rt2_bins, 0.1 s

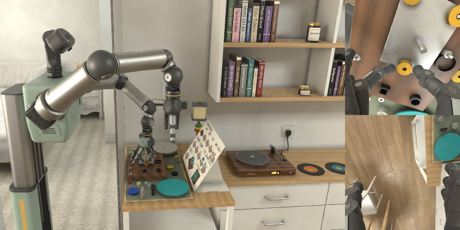R 571 -198 453, 0 0 -100, 0 100 0, 126, tips 0 -75 145, 23 74 147, 0 74 147, -23 74 147. L 441 314 80, -4 -2 -100, 92 39 -5, 28, tips 0 26 145, 23 -80 144, 0 -19 146, -23 -87 141. Base. Camera 519 -1475 954, 4 95 -32, 100 -3 2

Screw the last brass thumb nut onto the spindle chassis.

0 128 128 128 128 128 128 0 128 128 128 128 128 128 128 128 128 128 128 128 128 128 128 128 128 168 203 128 126 128 128 118 121 128 130 129 128 122 122 128 128 128
